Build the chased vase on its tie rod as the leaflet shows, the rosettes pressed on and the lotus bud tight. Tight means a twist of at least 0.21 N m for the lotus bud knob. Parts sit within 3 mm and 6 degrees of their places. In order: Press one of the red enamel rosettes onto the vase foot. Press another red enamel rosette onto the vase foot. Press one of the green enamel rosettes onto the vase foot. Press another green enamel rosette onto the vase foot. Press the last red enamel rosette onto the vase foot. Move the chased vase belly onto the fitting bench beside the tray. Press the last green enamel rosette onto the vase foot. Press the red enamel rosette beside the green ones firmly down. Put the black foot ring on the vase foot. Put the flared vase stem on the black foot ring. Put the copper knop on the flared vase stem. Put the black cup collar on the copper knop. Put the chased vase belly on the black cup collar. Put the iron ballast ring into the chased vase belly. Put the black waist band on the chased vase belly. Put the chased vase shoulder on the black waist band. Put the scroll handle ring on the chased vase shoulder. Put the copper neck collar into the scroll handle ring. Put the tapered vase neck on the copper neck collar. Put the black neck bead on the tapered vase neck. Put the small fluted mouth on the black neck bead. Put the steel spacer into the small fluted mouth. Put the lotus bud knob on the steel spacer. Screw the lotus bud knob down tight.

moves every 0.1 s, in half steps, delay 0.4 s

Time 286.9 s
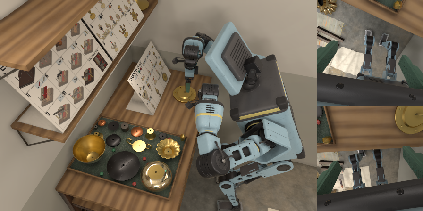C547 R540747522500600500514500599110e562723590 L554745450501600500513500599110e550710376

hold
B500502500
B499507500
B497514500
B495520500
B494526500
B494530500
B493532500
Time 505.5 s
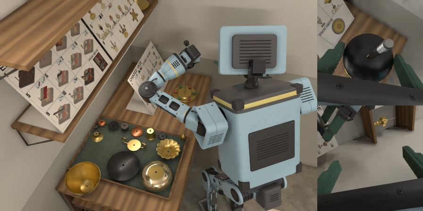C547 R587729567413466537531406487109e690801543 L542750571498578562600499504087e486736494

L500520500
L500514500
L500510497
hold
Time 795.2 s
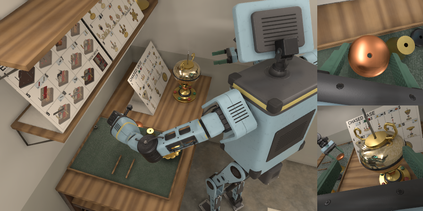C547 R579734565403526503509520598109e696759542 L467797488542580542572499430072e491732407

L507488499
L517474498500502500500
L528458499
L538448501500502500500
L544438504500502500500
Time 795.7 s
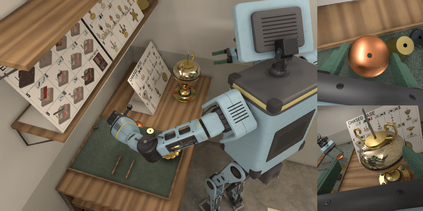C547 R579734565403525503509520598109e696759542 L467796488542580542572499430072e491731406

L549432507500504500500
L550428512
L552428513
L550430515500504500500
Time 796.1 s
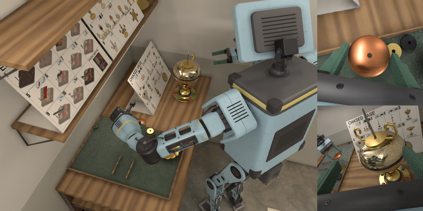C547 R579734565403525503509520598109e696759542 L474786488542581542571500429072e490725400

L550434515
L550436520502504499500
L551434525
L551434530499502498500
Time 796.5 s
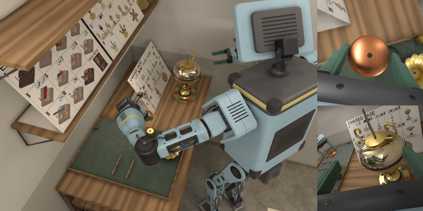C547 R579734565403525503509520598109e696759542 L485771491542581541570500428072e489718396

L550434533499502498500
L551434540502504499500
L551436543e491510553
L551438549500502500500
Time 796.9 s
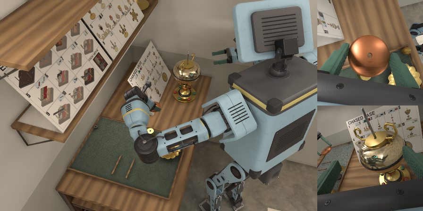C547 R579734565403525503509520598109e696759542 L496757495543581540568500427072e488717399

L551440551500504500500
L549444553
L549446556
L547452557500502500500
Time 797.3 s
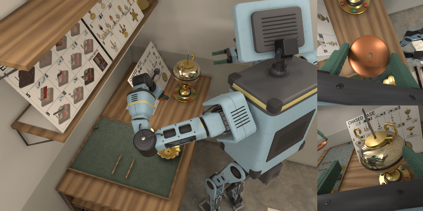C547 R579734565403526503509520598109e696759542 L507743504544581539567500425072e486720410

L546456558
L543460561502502499500
L542462559502504499500
L540466563
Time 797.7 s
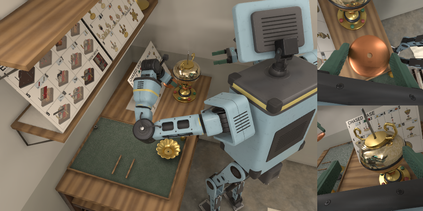C547 R579734565403526503509520598109e696759542 L518730516545581538565500424072e486721429

L540466569501502502500
L539470575501502502500
L538474576500502500500
L535480579500502500500
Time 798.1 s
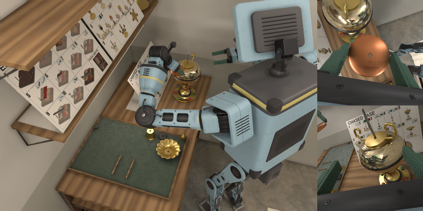C547 R579734565403526503509520598109e696759542 L527722529546580537563499423072e489719447

L535488579e537472569
L533498580503502500500
L532506579
L527514570
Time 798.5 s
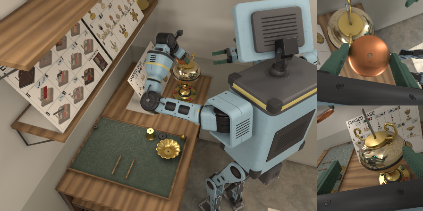C547 R579734565403526503509520598109e696759542 L535716546547581536562499421072e496714465

L520516557
L513518539
L508516525
L504510510500500500500
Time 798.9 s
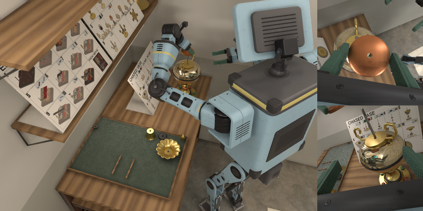C547 R579734565403526503509520598109e696759542 L542716563547581536561500420072e505710478

L500504503
hold
hold
L497500500
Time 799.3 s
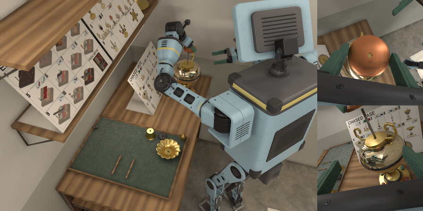C547 R579734565403525503509520598109e696759542 L545720571547581536561500421072e509710482

L497502500
L496502498
L496504498
L496504498
L496504498
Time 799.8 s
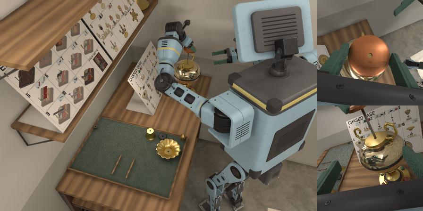C547 R579734565403525503509520598109e696759542 L545720571547581536561500421072e509710482

L496502498
L496502498
hold
L498500501
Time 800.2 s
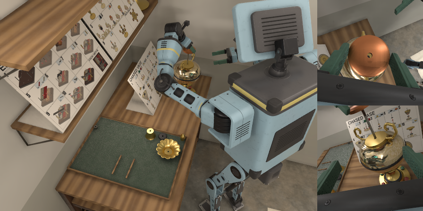C547 R579734565403525503509520598109e696759542 L544721570547581536561500421072e509710482

hold
hold
hold
L502500499
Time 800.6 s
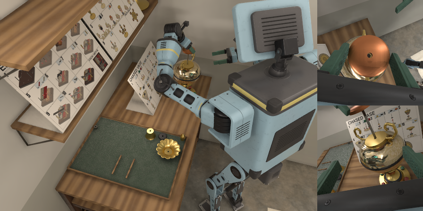C547 R579734565403525503509520598109e696759542 L543721570547581536561500421072e508711481

L503502500
L501504502
L500504500
L500504500
hold
L500502500
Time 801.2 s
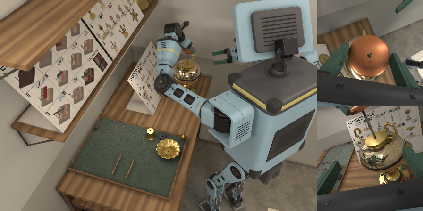C547 R579734565403525503509520598109e696759542 L544721570547581536561500421072e509711482

L500504500
hold
L500504500
L500504500
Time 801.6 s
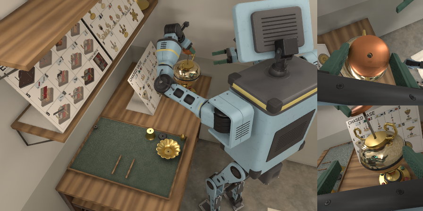C547 R579734565403525503509520598109e696759542 L544722571547581536561500421072e509711481

L500504500
L500504500
L500506500
L500508500
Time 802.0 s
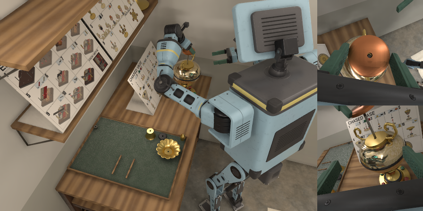C547 R579734565403525503509520598109e696759542 L544723571547581536561500421072e509712481

L500508500
L500510500
L500512500
L500512500
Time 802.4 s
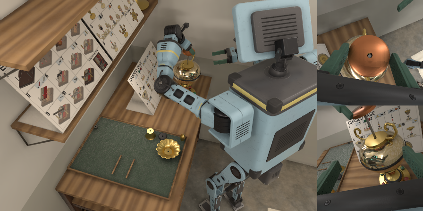C547 R579734565403525503509520598109e696759542 L544724571547581536561500421072e508713481

L500510500
L500510500
L501512502
L500510500
